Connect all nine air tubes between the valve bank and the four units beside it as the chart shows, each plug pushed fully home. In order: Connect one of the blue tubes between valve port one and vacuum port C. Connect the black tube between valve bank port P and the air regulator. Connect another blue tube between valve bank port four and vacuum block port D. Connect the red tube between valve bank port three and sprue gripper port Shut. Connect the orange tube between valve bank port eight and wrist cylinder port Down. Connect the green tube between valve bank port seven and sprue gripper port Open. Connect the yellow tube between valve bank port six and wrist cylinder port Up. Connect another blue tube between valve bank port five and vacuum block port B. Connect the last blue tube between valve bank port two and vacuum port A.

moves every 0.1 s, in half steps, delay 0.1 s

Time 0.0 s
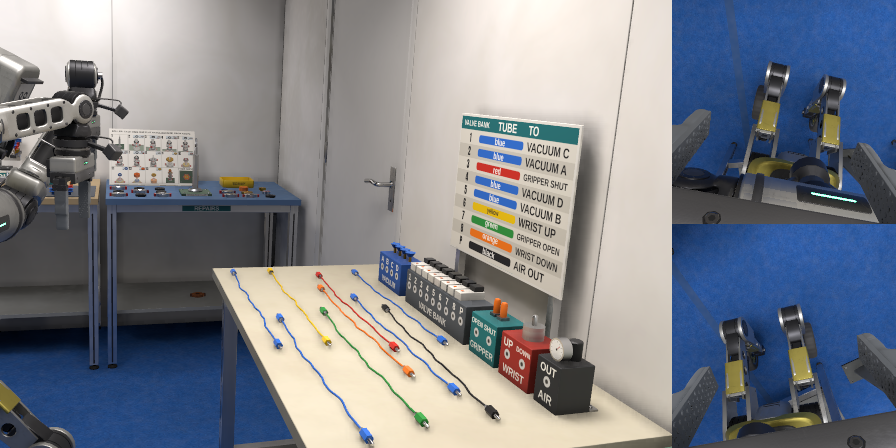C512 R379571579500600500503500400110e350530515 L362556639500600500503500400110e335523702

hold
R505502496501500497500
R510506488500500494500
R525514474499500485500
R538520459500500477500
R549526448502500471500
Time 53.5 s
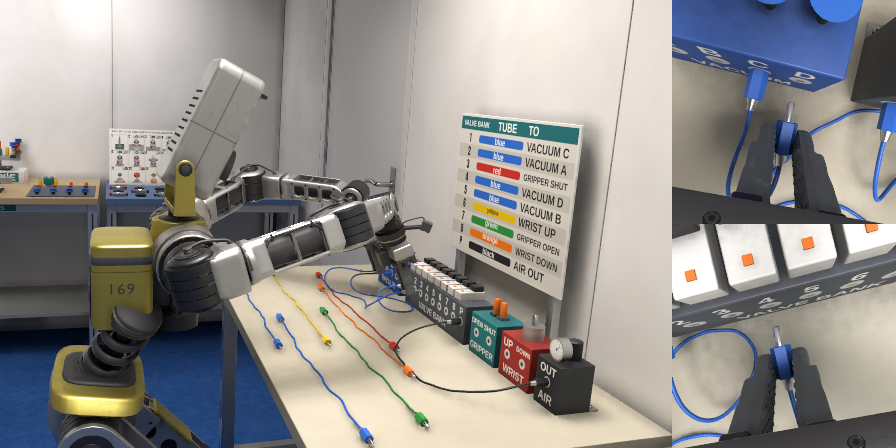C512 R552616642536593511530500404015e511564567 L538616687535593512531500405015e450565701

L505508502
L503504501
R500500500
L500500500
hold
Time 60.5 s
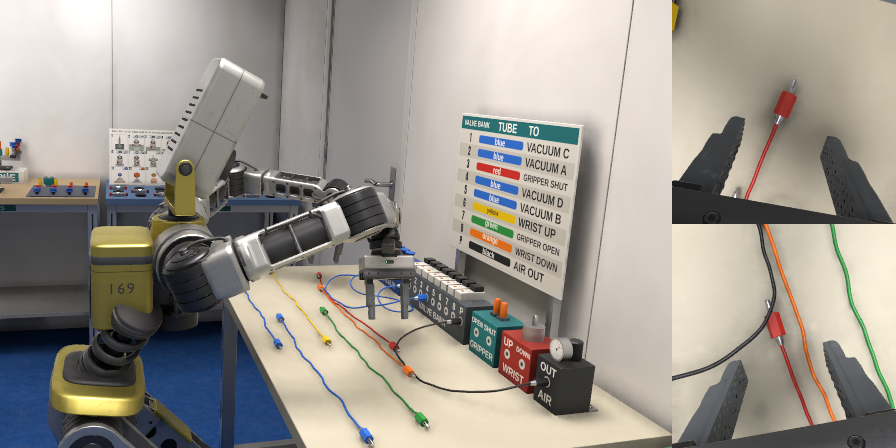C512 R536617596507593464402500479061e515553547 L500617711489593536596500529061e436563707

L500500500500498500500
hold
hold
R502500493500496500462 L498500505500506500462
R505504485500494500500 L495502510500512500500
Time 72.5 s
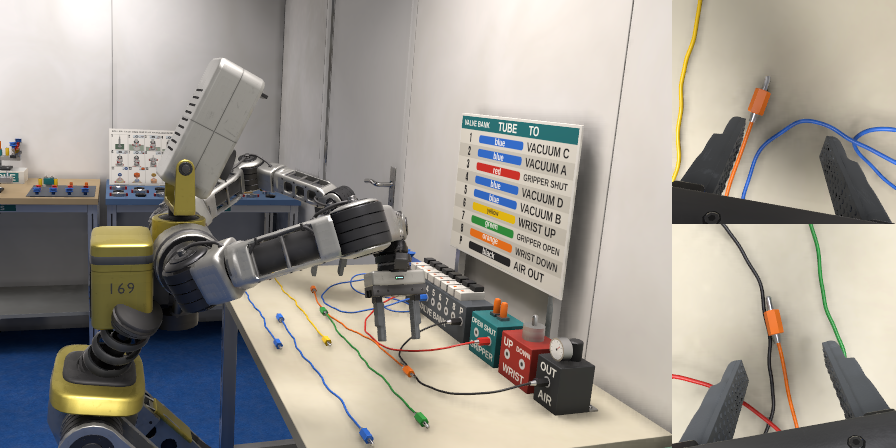C512 R539617565512593465405500468059e515553516 L503617679491593535596500527060e448557699

hold
hold
R505502492500500500463 L491500503501504502463
R511506483 L482504509503510501500
R514520474 L471516513502516499500
R516532469499498498500 L465528515502518499500
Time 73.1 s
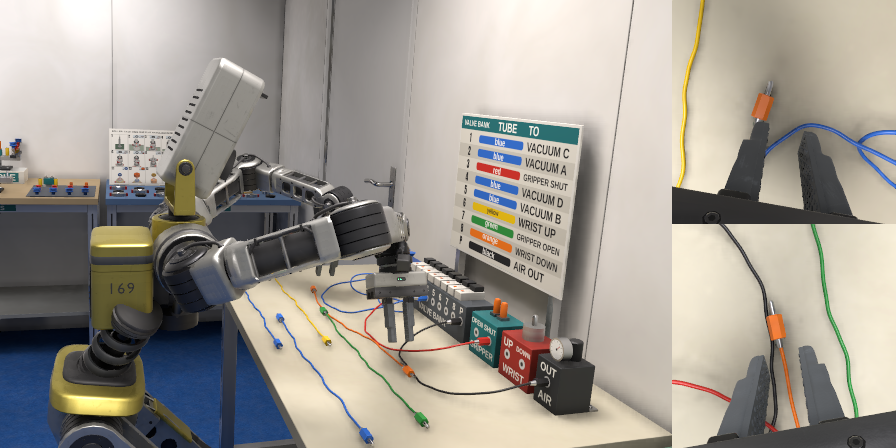C512 R540618564512593465405500468022e515554515 L501617680491593536597500523023e447557700

R514536474 L471536513501514502500
R511534483 L479540507501510502500
R506530494 L491538503
R501524497 L498530501
R500516500 L500520500
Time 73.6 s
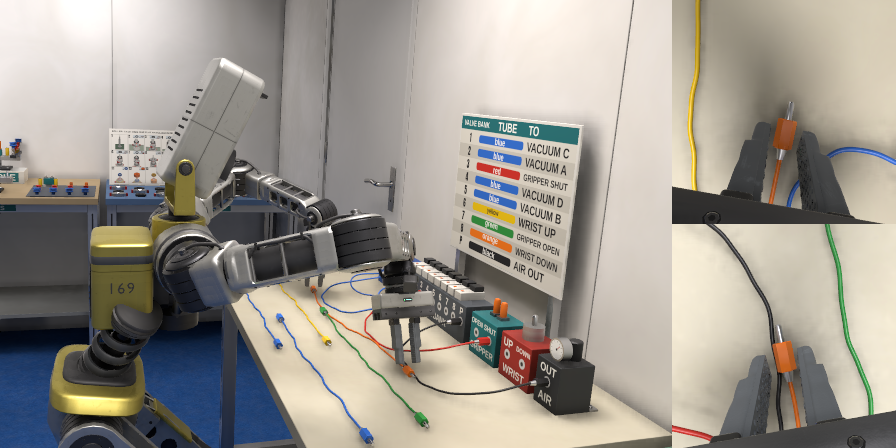C512 R543626558513593464406500467022e515558511 L495626683495593538599500512023e441562705

R500510500 L500512500
L500506500
hold
hold
R500500500500500500489 L500500500500500500489
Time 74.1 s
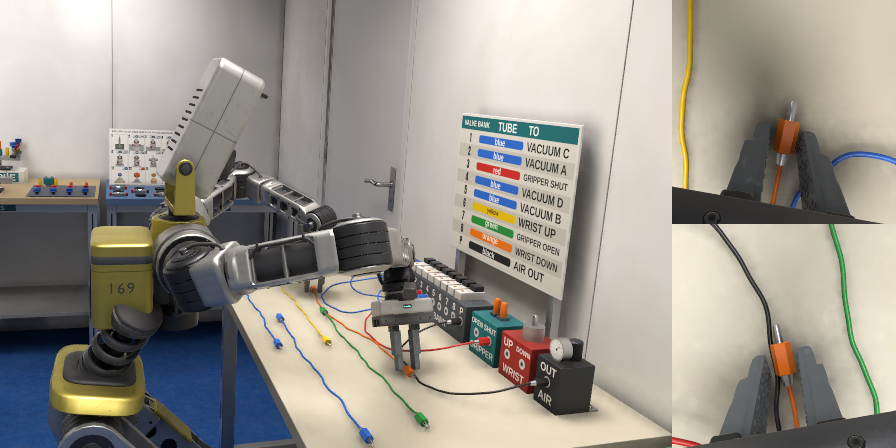C512 R543629558513593465406501467022e516559511 L495630683495593538599500512023e442563705

hold
hold
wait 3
R502492499 L502492499
R504478499 L507478495500502500500e502484495
R512458498500492500500 L520458484500508500500e512474487
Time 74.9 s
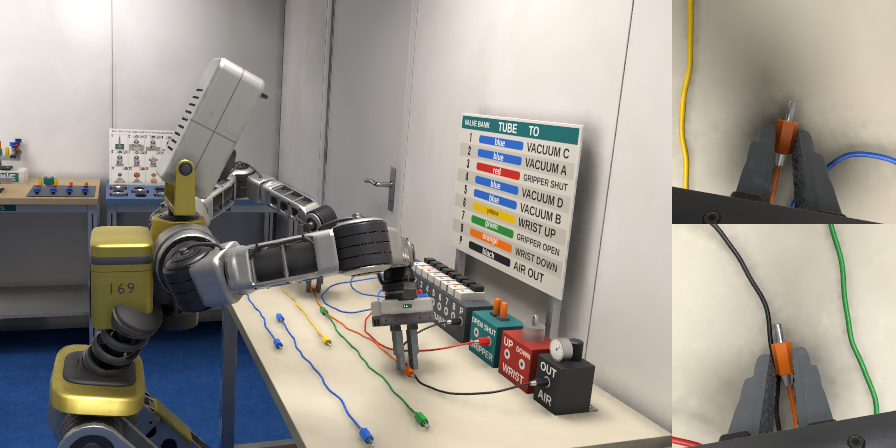C512 R543628558513593464406500467015e516559511 L495629683495593538599500512015e442563705

R522440496500482500500 L537438467500516500500e524468479
R530436494500472500500 L551432454500524500500e537464467
R535440490498466501500 L559436445500530500500
R536452489498464501500 L561450440500532500500
R537466491500462500500 L561466440500534500500
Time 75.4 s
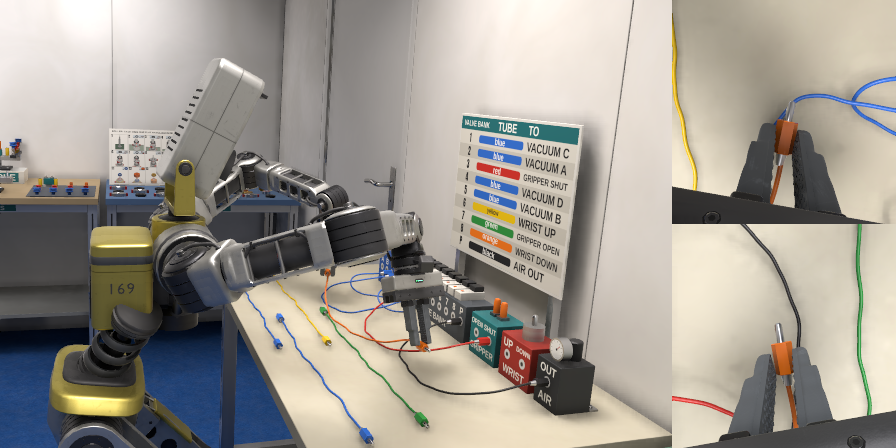C512 R550614557519593467413500450015e513554508 L506614674501593538600500495015e449555698

R537480491500462500500e491496480 L560480442499534498500
R535490490500462500500e491498482 L560490442499534498500
R533498490499462498500 L557498441500534500500
R533500490499462498500 L557500441500534500500
R533500490500462500500 L557500441499534498500
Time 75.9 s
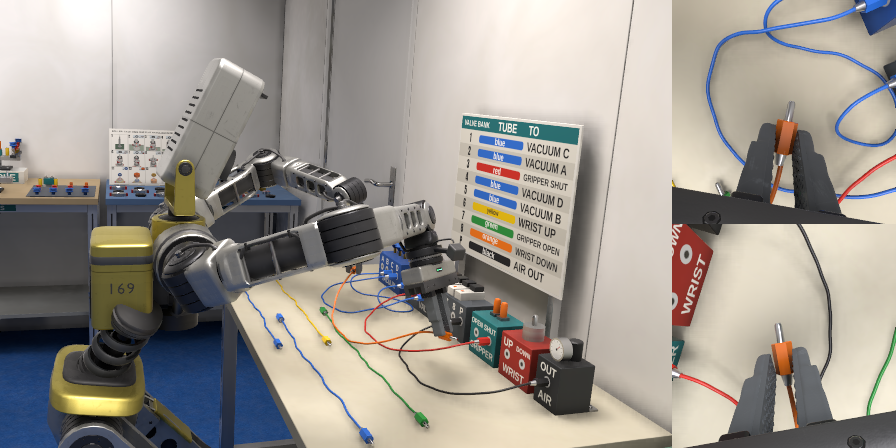C512 R559609554529593476436500423015e510554503 L521609657513593536593501465015e462552687

R533500490500462500500 L556500442499534498500
R532500488500462500500 L556500442499534498500
R532500488500462500500 L556500442500534500500
R532500488500462500500 L555502440500534500500
R530500489500464500500 L553500441500534500500
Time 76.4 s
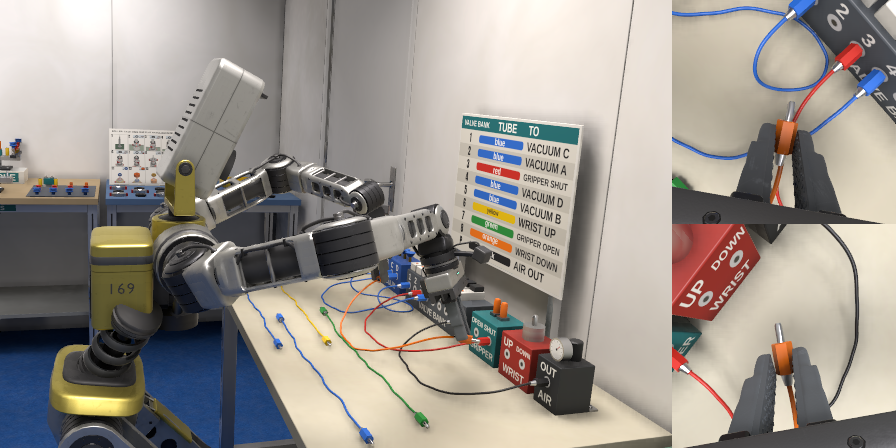C512 R568609551536593487467500406015e509558497 L536609641523593530578501437015e472554675

R528500490500462500500 L553500441499534498500e526504454
R528500488500462500500 L552500439499534498500
R527502486500462500500 L550502437500534500500
R527502486500462500500 L547502436500534500500
R528508488500464500500 L548510438499534498500
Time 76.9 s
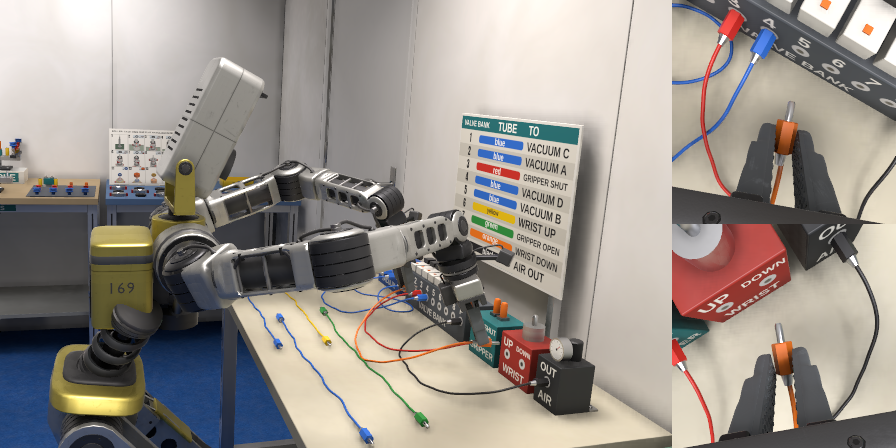C512 R576609548538593501502500400015e508561493 L550609625531593521554501416015e480557662

R528520488499466498500 L547522441497532499500
R527532492499472498500 L544534450499524498500
R526538497500482500500 L535540468499514498500
R522532501500490500500 L526536484500508500500
R514522503 L518524498
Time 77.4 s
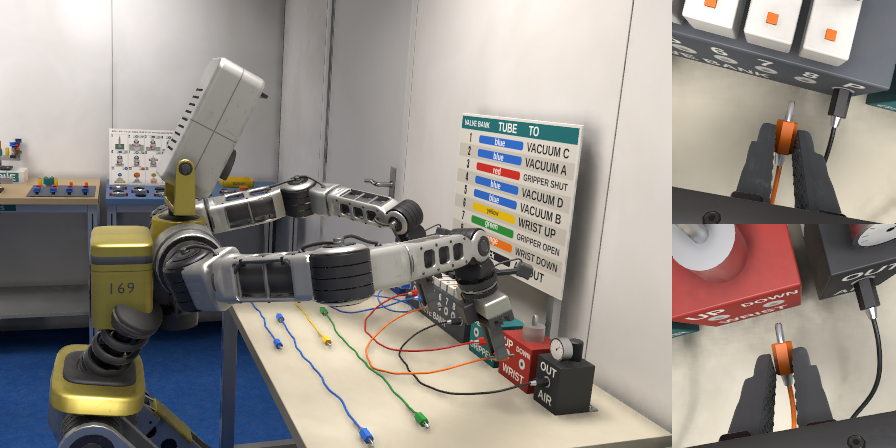C512 R583615545536593511529500404015e508566492 L562616611536593512532500405015e486564649

R510512503 L511512500
hold
L501502502
hold
hold
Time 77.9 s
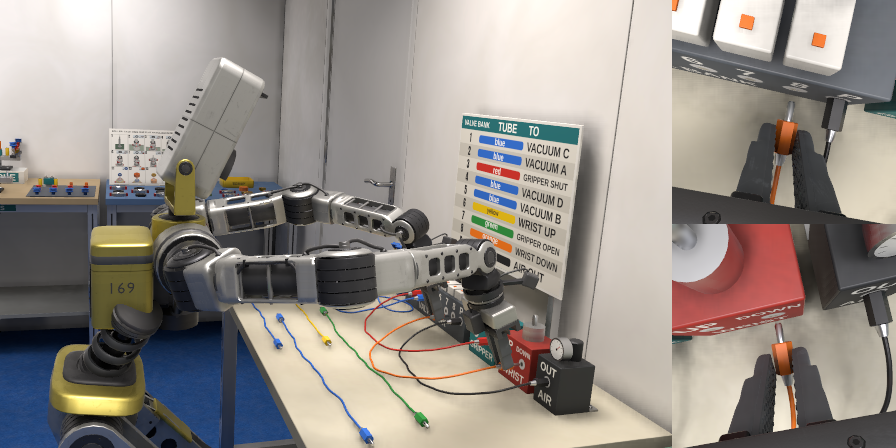C512 R585618546536592511531500405015e510567494 L565619610536593512531500405015e486567646

hold
R500500500501500502490 L500500500500500500490
R501500502499496504500 L504500499
R502502506499492504500 L508500499500502500500
R506502504499492503500 L509500501
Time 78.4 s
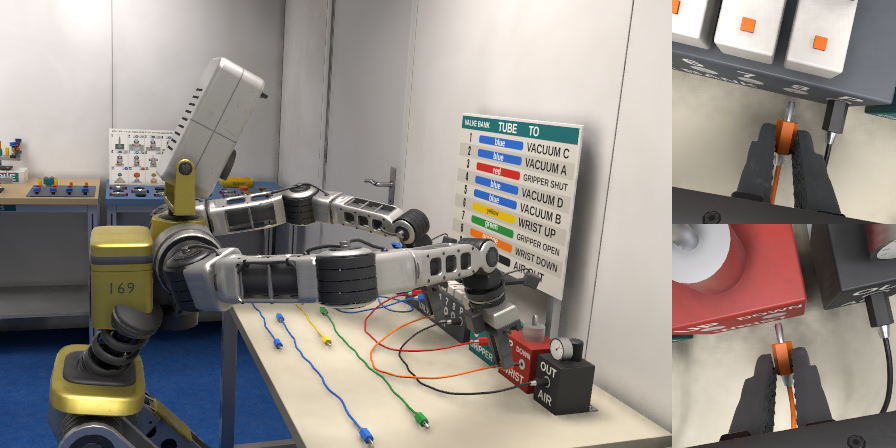C512 R585618546534593512532500405014e510567494 L565619610536593512531500405015e487567646

R510500503 L510500503
R510500503 L511500502
R510500503e504492511 L511500502
R510500503 L510500503
R512498504 L512500504
